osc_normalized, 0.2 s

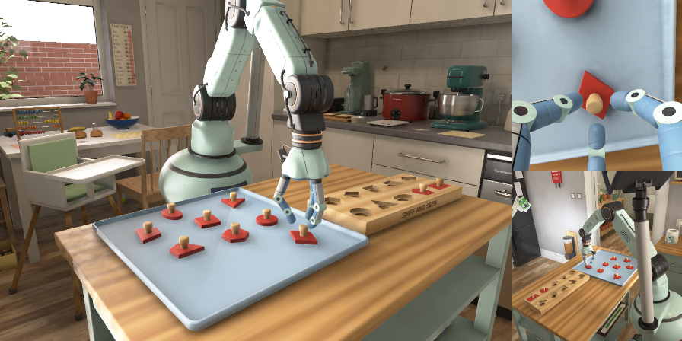R 530 -129 933, 0 0 -100, 65 76 0, 33, tips 0 -24 146, 21 12 147, -21 12 147. Base. Camera 1022 -637 1224, -76 59 -26, 61 79 0

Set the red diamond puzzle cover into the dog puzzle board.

[0.005, -0.004, -0.059, 0.000, 0.000, 0.000, 0.53, 0.000, 0.000, 0.000, 0.000, 0.000, 0.000, 0.000, 0.000, 0.000, 0.000, 0.000, 0.000]
